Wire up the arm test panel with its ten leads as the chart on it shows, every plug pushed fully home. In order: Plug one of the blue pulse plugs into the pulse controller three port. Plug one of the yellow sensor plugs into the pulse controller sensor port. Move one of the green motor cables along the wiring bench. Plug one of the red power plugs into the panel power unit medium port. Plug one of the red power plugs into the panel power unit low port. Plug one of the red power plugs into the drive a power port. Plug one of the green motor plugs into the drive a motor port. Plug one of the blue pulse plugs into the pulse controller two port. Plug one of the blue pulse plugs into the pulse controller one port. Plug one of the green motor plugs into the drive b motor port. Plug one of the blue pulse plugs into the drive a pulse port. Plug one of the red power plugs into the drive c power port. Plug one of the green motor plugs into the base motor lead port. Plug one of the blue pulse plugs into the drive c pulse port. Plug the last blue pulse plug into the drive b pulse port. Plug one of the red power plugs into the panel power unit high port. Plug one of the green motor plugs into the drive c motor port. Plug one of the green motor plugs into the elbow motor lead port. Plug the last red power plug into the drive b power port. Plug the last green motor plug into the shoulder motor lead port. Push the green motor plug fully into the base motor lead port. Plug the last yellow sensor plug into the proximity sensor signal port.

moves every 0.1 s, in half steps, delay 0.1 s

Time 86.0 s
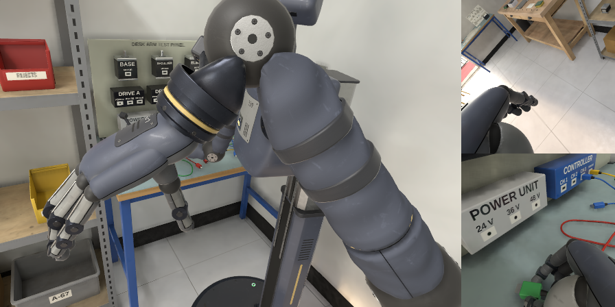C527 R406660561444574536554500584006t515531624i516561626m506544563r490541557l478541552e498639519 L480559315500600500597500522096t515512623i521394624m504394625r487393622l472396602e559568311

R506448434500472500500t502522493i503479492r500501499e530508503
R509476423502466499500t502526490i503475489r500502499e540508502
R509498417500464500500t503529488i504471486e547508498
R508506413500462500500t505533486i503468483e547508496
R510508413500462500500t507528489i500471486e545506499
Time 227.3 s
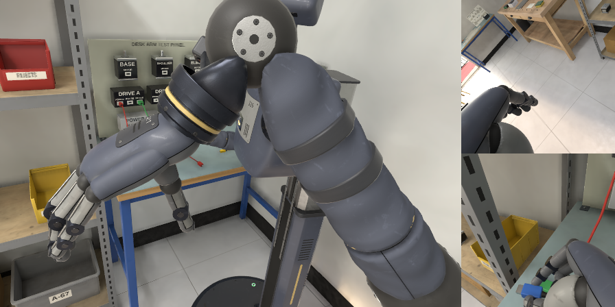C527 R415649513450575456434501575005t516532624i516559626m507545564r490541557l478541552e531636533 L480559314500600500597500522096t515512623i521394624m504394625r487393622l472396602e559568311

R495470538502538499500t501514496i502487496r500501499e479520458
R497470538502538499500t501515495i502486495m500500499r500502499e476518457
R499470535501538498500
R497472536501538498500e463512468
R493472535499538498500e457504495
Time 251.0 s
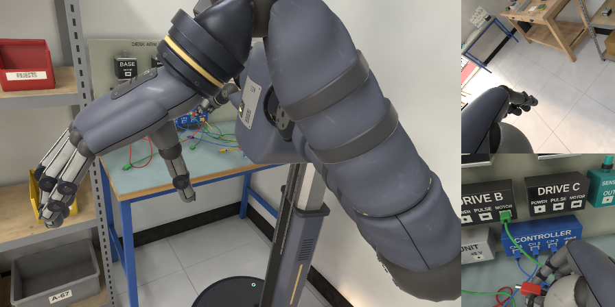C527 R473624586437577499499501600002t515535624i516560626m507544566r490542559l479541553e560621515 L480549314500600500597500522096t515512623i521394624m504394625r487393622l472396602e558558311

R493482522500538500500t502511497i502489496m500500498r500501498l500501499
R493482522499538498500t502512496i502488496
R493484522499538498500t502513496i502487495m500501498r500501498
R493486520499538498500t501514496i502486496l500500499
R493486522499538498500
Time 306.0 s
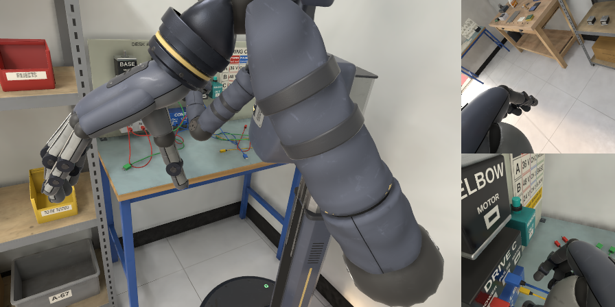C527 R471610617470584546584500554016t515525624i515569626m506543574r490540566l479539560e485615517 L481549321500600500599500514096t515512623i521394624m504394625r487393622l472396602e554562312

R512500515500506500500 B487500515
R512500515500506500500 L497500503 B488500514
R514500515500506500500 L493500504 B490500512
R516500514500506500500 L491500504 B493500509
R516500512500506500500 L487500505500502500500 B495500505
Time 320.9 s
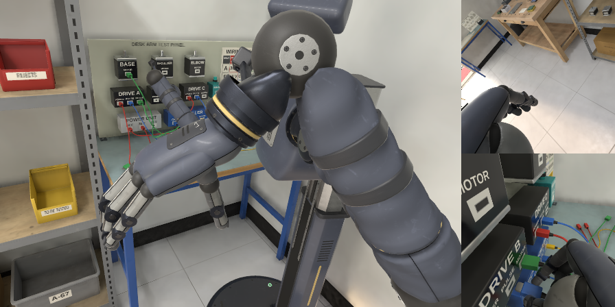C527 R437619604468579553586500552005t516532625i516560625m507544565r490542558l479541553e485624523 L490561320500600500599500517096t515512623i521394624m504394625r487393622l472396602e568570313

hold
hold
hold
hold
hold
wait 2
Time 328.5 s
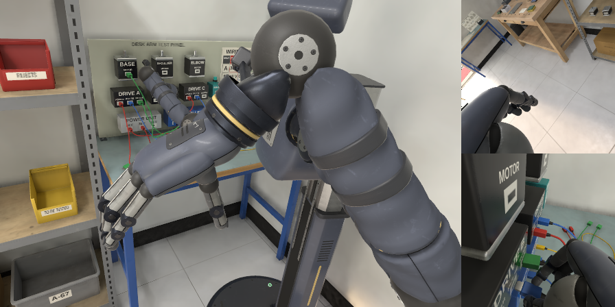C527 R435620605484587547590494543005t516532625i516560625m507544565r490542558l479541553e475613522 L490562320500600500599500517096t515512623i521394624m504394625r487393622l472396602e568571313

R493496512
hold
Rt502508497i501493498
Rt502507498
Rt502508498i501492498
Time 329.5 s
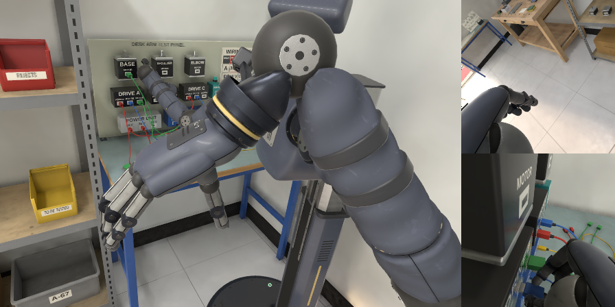C527 R434619607484587547590494543004t515533624i515560626m507545564r490543556l478541552e474612523 L490562320500600500599500517096t515512623i521394624m504394625r487393622l472396602e568570313

hold
hold
hold
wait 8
R495498505t503517494i503483494
R492496510500502500500t505529487i506471486m500499501r500500501l500500501
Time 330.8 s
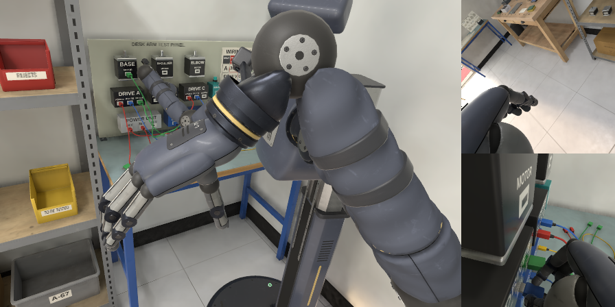C527 R434619607484587547590494543004t515533624i516560626m507545563r490543556l478541551e474611523 L490562320500600500599500517096t515512623i521394624m504394625r487393622l472396602e568570313

R491496513t506538480i508462478
R489500515t507537480r499500500
R490500517m499500499l500500499
R490502517i509461477
R489504515t510535482i509460477
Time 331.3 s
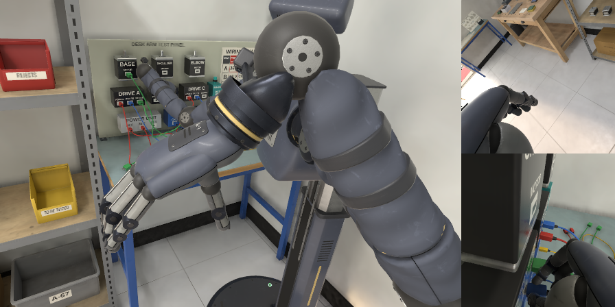C527 R433618609484587547591494542001t512537622i515561626m506545563r489543556l478541551e473609526 L490562320499600500599501517096t515512623i521394624m504394625r487393622l472396602e568570313

R493504512
R495504512502500499500
hold
hold
R499504504t506518493i504477491
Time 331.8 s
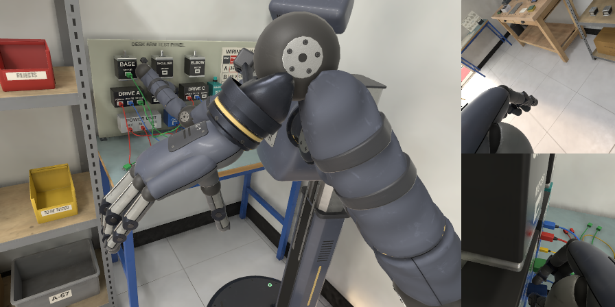C527 R433618609485587548591493542001t512537622i515561626m506545563r489543556l478541551e473609526 L490562320499600500599500517096t515512623i521394624m504394625r487393622l472396602e568570313

R503504497t501500500i500499500
R503504497t500499500i500502500
R505502495t499499500i500503500
R517486479500494500500t499498499i500504499
R532470465501490502500t500493500i500507500m500500502r500500502l500500501e508526459
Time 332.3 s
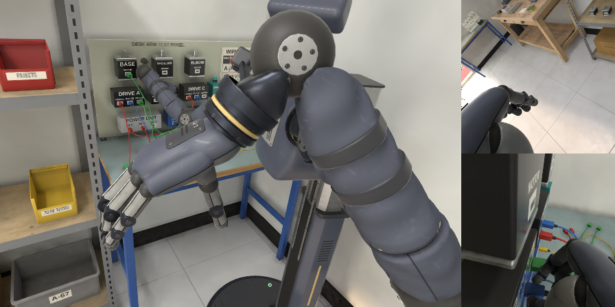C527 R434618607484586547590493543007t512533623i515564626m506545563r489543556l478541551e474612523 L489561320500600500599500517096t515512623i521394624m504394625r487393622l472396602e568570313

R558464468t501491501m500497504r500498504l501497503e510526450
R582468483502504501500t502493501i499503500m500499507r500499503l501498505
R596480510505516503500t502497501m500500506r501498506l501499503
R598492536505526503500i500499500m500501505l501500502e507508502
R596502550505530503500m500500505r500499505l500501503e501500512
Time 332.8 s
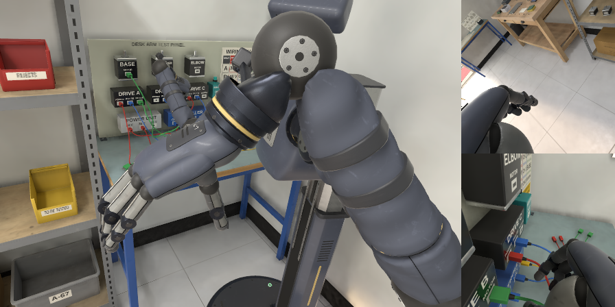C527 R456611606485584551593495537017t514525624i515570626m506543570r490540563l478539555e478618517 L490562320500600500599500517096t515512623i521394624m504394625r487393622l472396602e568571313

R591506547505530503500m500500503r500500502
R591504547505532503500m500500502r500500502l500500503
R591502549505532503500m500501501
R594502550507532502500
R594502550506532500500l501500501
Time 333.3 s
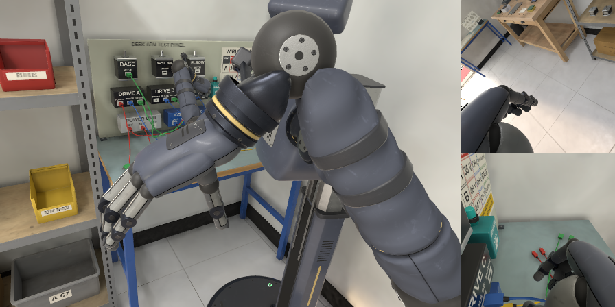C527 R481612619498582558600497509016t514525624i515569626m506544574r490540566l478539559e481619526 L490561320500600500599500517096t515512623i521394624m504394625r487393622l472396602e568570313

R589504549506530500500
R586506546506530500500
R591504549507530502500
R596504552506530500500
R594510552506530500500
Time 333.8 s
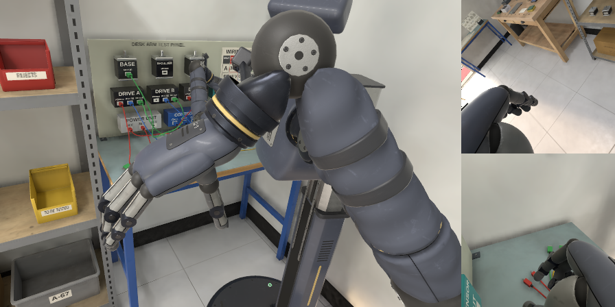C527 R507613633514578561598498480016t514525624i515569626m506544574r490540566l479539559e487617540 L490562320500600500599500517096t515512623i521394624m504394625r487393622l472396602e568570313

R587524550506530500500
R567554536506526500500
R545580521504518499500
R528596511502512499500
R520602507502510499500
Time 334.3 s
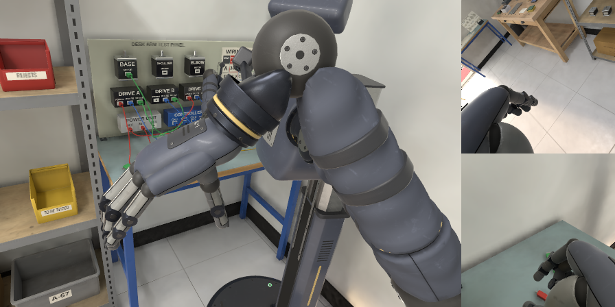C527 R524629642526576560592499460016t514525624i515569626m506544574r490540566l479539560e494619547 L490561320500600500599500517096t515512623i521394624m504394625r487393622l472396602e568571313

R514604507502508499500
R510598508502506499500
R508582508502504499500
R506562507500504500500
R503534503
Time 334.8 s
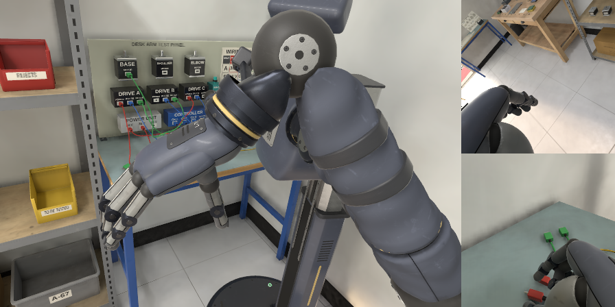C527 R527653644531574559589499455016t514525624i515569626m506544574r490540566l479539560e500623548 L490561320500600500599500517096t515512623i521394624m504394625r487393622l472396602e568570313

hold
R499500498501500502500
R499498498
hold
hold
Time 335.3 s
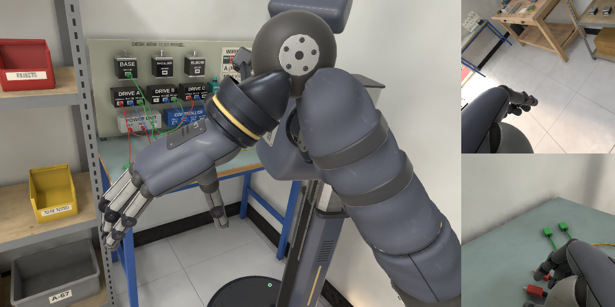C527 R527654644530575559589500455016t514525624i515569626m506544574r490540566l479539560e500623548 L490561320500600500599500517096t515512623i521394624m504394625r487393622l472396602e568570313

hold
R513516501500502500500t501502500i500496499
R523534500t501507499i501492498m500500499r500500498l500500499
R525544500500502500500t501502500i500497499m500500501r499500500l500499500
R518546497500502500500t500499500i499502500m500500501
R512540497i499504501m500500501r500500501l500500501
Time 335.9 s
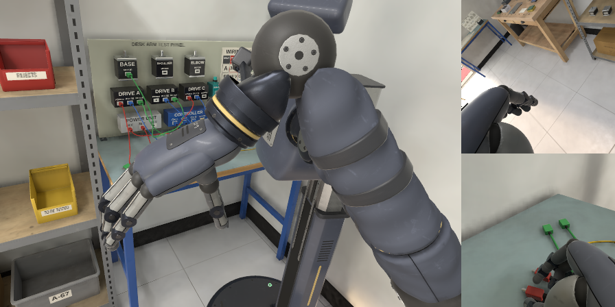C527 R531661644531575559588500453010t515529624i516564624m506544574r490540565l479539559e504625548 L490561320500600500599500517096t515512623i521394624m504394625r487393622l472396602e568570313

R506528498
R504514499
hold
hold
R500504500
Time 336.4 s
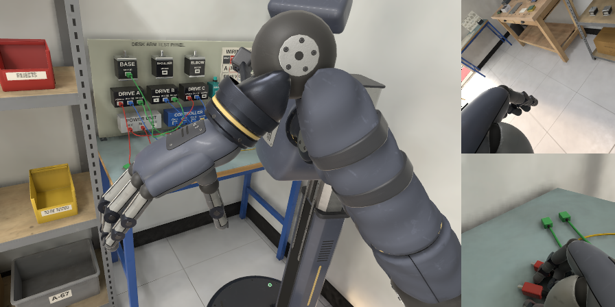C527 R532666643532574559588500453014t515526624i516566625m506544574r490540566l479539560e505625548 L490562320500600500599500517096t515512623i521394624m504394625r487393622l472396602e568570313

Rt500504500i500498500
Ri500497500
Rt500504500i500496500
Rt500504500i500496500
Rt499504500i500496500
Rt499504500i500496500
Rt499504500i500496500
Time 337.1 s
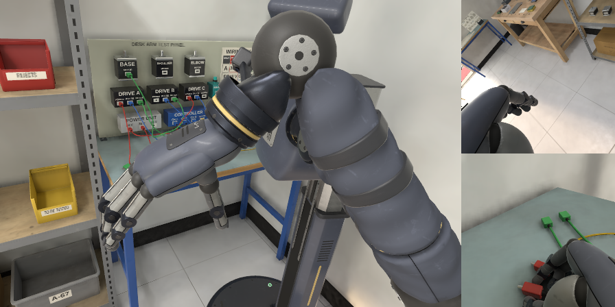C527 R532666643531574559588500453006t516531624i516561625m506544574r490540566l479539560e505625548 L490562320500600500599500517096t515512623i521394624m504394625r487393622l472396602e568570313

Rt498505500i500495500
Rt499501500i500499500
Rt499505498i501495498m500500499r500500499l500500499
Rt500510496i502490496m500500497r500500497l500500497
Rt500513495i502487495l501500497
Rt500513496i502489496m500500497r500500497
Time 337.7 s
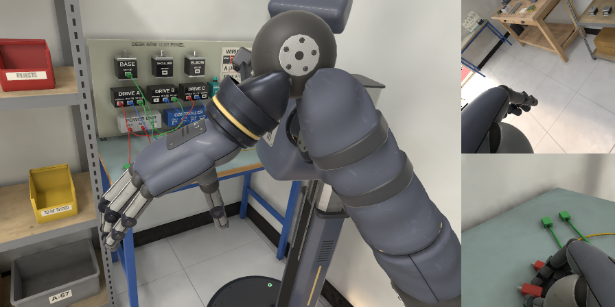C527 R532666644531574559588500453003t517533624i516557625m506544573r490540564l479539558e505625548 L490561320500600500599500517096t515512623i521394624m504394625r487393622l472396602e568570313

Rm500500497r500500497l501501498
Rm500500497l500500498
Rm500500497r500500497l500500498
Rm500500497r500500497l500500498
R500498500
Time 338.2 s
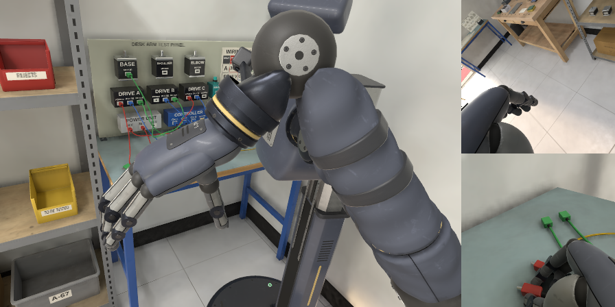C527 R532666643531575559588500453002t517533624i516557625m506544568r490540560l479540554e505625548 L490561320500600500599500517096t515512623i521394624m504394625r487393622l472396602e568570313

R501478498500496500500m500500497r500501497l500501498
R505452495500490500500t500508498i501493498m500500497l500501498
R508426490500486500500t500505499i500496499
R507410486500482500500r499502500
R502402477500482500500i500494498m500500501
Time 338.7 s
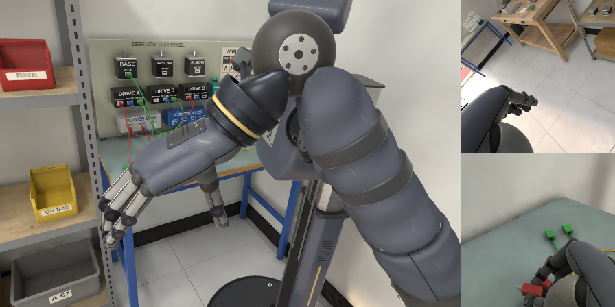C527 R533652641525575561593500462003t516533624i516558625m507544564r490541557l478541552e503628542 L490561320500600500599500517096t515512623i521394624m504394625r487393622l472396602e568570313

R498406461499482498500t500507498i501493498
R496432435499484498500t501509497i502492497m500501500r500501499
R490458412500488500500t501510497i502490497m500501498l500501499
R484478399500492500500t501511497i502489496
R479492396499494498500t501512497i501488496
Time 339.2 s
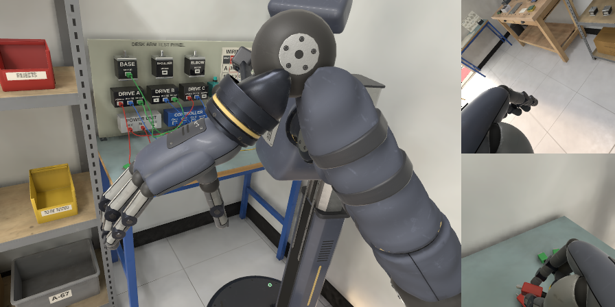C527 R531635623516575564597501475003t516534624i517558625m507545563r490543557l478542551e498633524 L490561320500600500599500517096t515512623i521394624m504394625r487393622l472396602e568570313

R471500398499494498500r500500499
R462502402500494500500t501512496
R446502411500494500500e503504408
R428500422500492500500e524510432
R417502435498492501500e539518461
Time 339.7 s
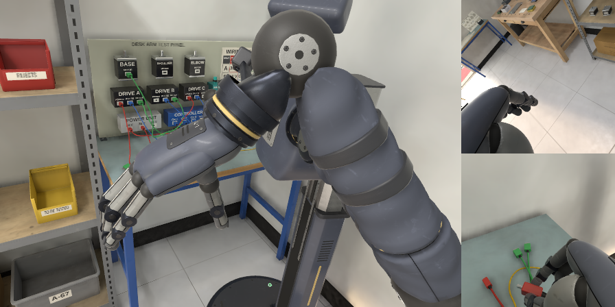C527 R518635597512575565598500482002t516534624i516558625m507545563r490543556l478542551e499636500 L490561320500600500599500517096t515512623i521394624m504394625r487393622l472396602e568570313

R411506445498492499500e542520485
R408504447498492499500e536518503
R408500447498492501500e528514513
R409500445498492501500e519508516
R410504441498492501500e495498495
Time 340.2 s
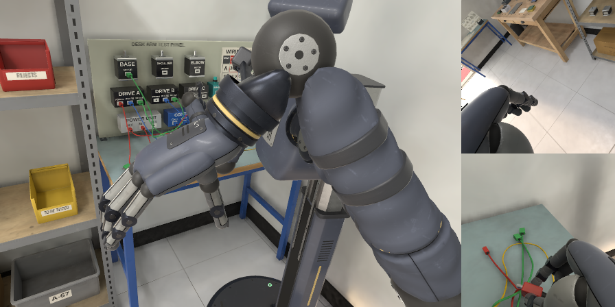C527 R494635582507576565599500490002t516534624i516558625m507545563r490543556l478542551e508640499 L490561320500600500599500517096t515512623i521394624m504394625r487393622l472396602e568570313

R408502441500492500500e469484469
R406500440500492500500t501509497i502490496e455474456
R404500442498490501500t501505499i501493498e454470456
R403500447498490501500t501504499i501495498m500500501r500500501l501500501e455468462
R405500452498488501500t501505499m500499502
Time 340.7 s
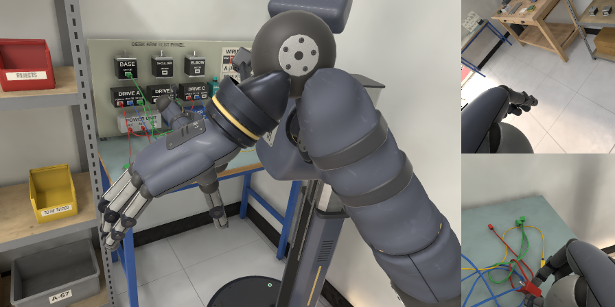C527 R468635566502576565600500498003t516533624i516557625m507545563r490543556l478542551e497633490 L490562320500600500599500517096t515512623i521394624m504394625r487393622l472396602e568570313

R407500462498482501500r500499502l501499502
R416500489498472501500t501506498e483492513
R430500516496466501500t500505499i500496499e497508544
R444502537496464501500e504512557
R449504550496462501500t500506498i501494498e502508547
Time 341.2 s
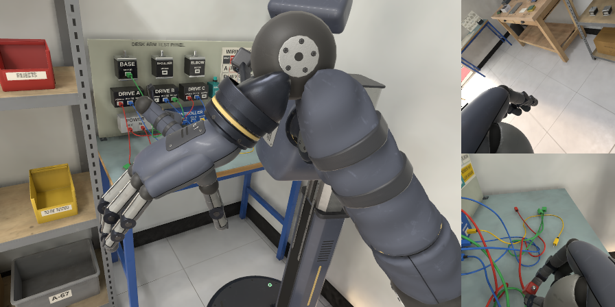C527 R447635565486578562597499522001t517534624i516557625m507544565r490542558l479541553e493631495 L490562320500600500599500517096t515512623i521394624m504394625r487393622l472396602e568570313

R445508566498462501500t500507498i501492498m500501499r500501499l500501499
R439510576498466501500t501508497i502491497r500501498
R438518580498474501500t501510497i502490497m500501498e481488563
R443526581500480500500t501511496i502489496l500500499e482484567
R454540576501486502500e487486555
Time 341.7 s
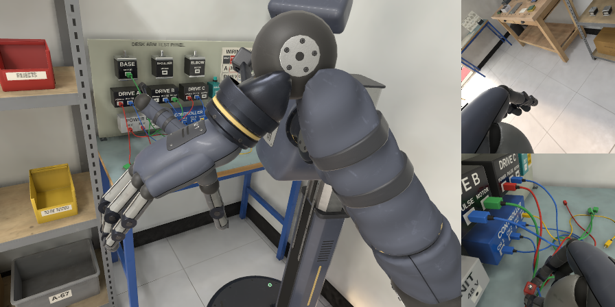C527 R430640584471579555588499548002t516534624i517557625m507545563r490543557l478542552e489629510 L490562320500600500599500517096t515512623i521394624m504394625r487393622l472396602e568571313

R465548563499492502500
R478546543501496502500
R486538526
R493526514501498502500t503509498i501493498
R496514509t503505499i500496499
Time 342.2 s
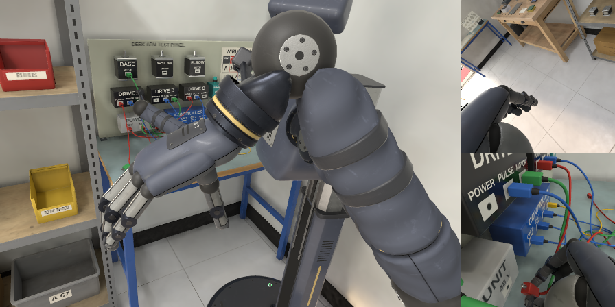C527 R424650595469578553586500551003t515534624i516557625m507545563r490543556l478542551e487626517 L490562320500600500599500517096t515512623i521394624m504394625r487393622l472396602e568571313

R498510507t500505499i500495499m500499501r500500501l500500501
R497506505m500499502
R499504502r500499502l501499502
hold
R500500500t502506499i501494498m500500501
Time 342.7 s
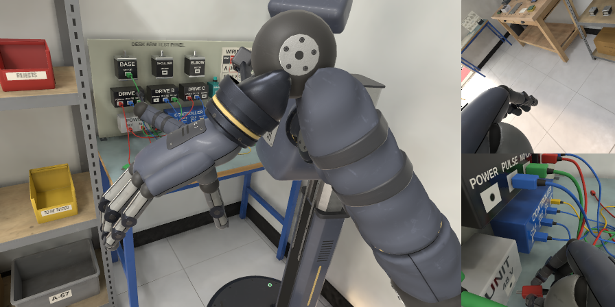C527 R424652596468578553586500551001t514535624i516557625m507544565r490542558l479541553e487626518 L490561320500600500599500517096t515512623i521394624m504394625r487393622l472396602e568570313

hold
hold
hold
hold
hold
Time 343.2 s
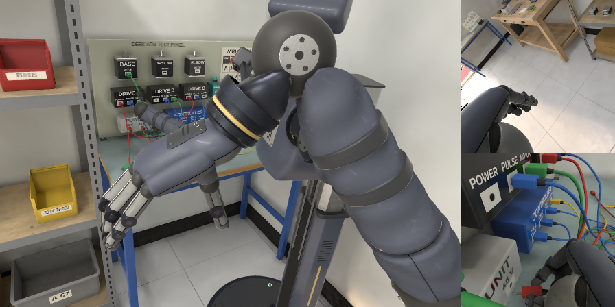C527 R424652596468578553586500551001t515535624i516557625m507544565r490542559l479541553e487626518 L490561320500600500599500517096t515512623i521394624m504394625r487393622l472396602e568570313

R498500499
hold
R500500500
hold
hold
hold
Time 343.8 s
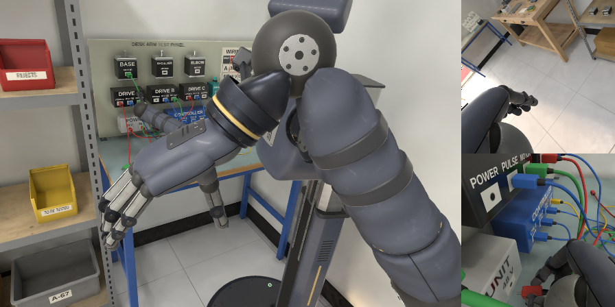C527 R424652596468578553586500551001t515535624i516557625m507544565r490542559l479541553e486626518 L490561320500600500599500517096t515512623i521394624m504394625r487393622l472396602e568570313

hold
hold
hold
hold
hold
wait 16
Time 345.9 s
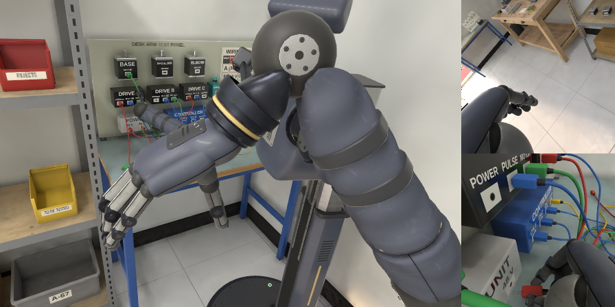C527 R424652596468578553586500551001t515535624i516557625m507544565r490542559l479541553e486626518 L490561320500600500599500517096t515512623i521394624m504394625r487393622l472396602e568570313

hold
hold
hold
hold
hold
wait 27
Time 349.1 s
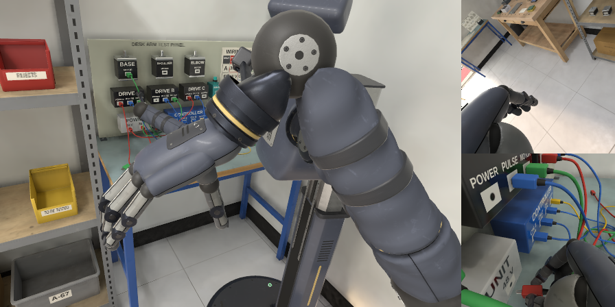C527 R424652596468578553586500551001t515535624i516557625m507544565r490542559l479541553e486626518 L490561320500600500599500517096t515512623i521394624m504394625r487393622l472396602e568570313

hold
hold
hold
hold
hold
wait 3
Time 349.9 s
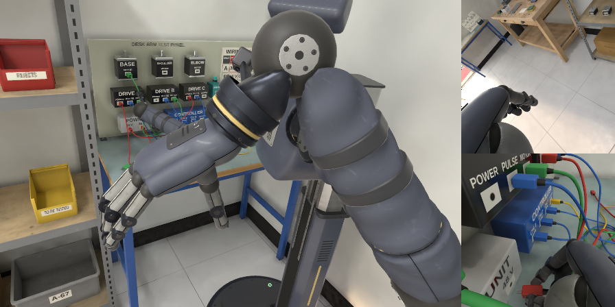C527 R424652596468578553586500551001t515535624i516557625m507544565r490542559l479541553e486626518 L490561320500600500599500517096t515512623i521394624m504394625r487393622l472396602e568570313

hold
hold
hold
hold
hold
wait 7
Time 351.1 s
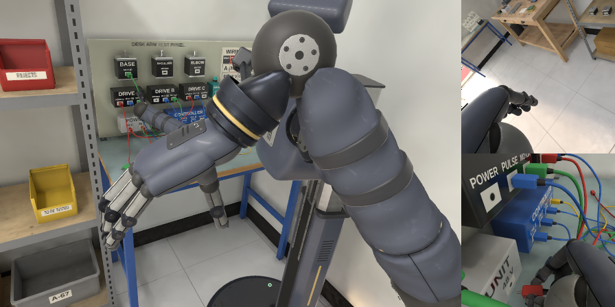C527 R424652596468578553586500551001t515535624i516557625m507544565r490542559l479541553e486626518 L490561320500600500599500517096t515512623i521394624m504394625r487393622l472396602e568570313

hold
R502500501 B501500500
R507500502 B503500500
R513500501 B506500500
R517500502 B509500500
R522502505 B512500500
R526502506 B513500500
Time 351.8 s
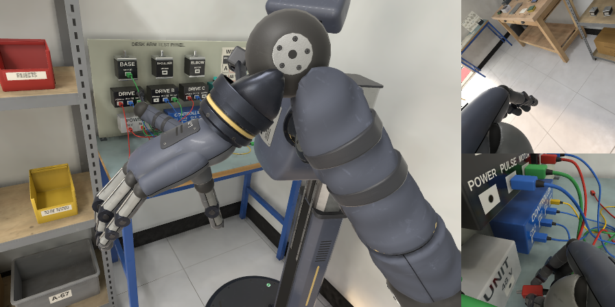C527 R424651596468578553586500551001t515535624i516557625m507544565r490542559l479541553e486628517 L487561320499600500599500517096t515512623i521394624m504394625r487393622l472396602e564570312

R528502505 B514500500
R530500505 B515500500
R528500505 B515500500
R526500504 B513500500
R524500504 B511500500
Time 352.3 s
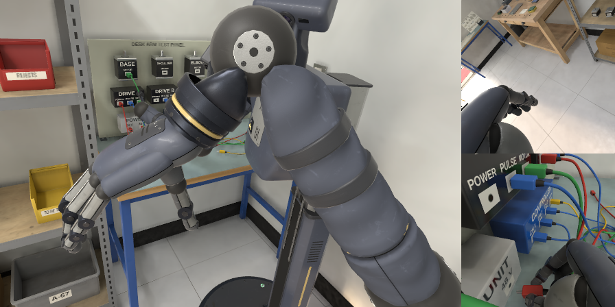C527 R424652596468578553586500551001t515535624i516557625m507544565r490542559l479541553e484632515 L479562318500600500599500517096t515512623i521394624m504394625r487393622l472396602e557570311

R520500505 B510500500
R516500504 B507500500
B504500500
hold
hold
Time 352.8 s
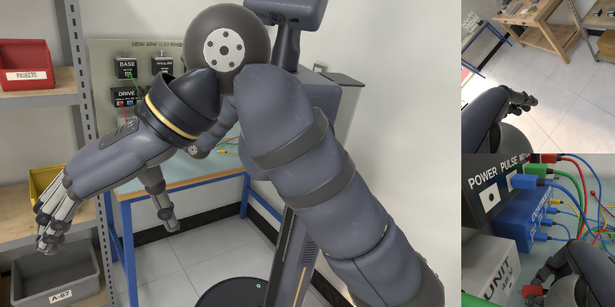C527 R424652596468578553586500551001t515535624i516557625m507544565r490542559l479541553e483634514 L475562318500600500599500517096t515512623i521394624m504394625r487393622l472396602e553570310

hold
R500500500
R500500500
hold
hold
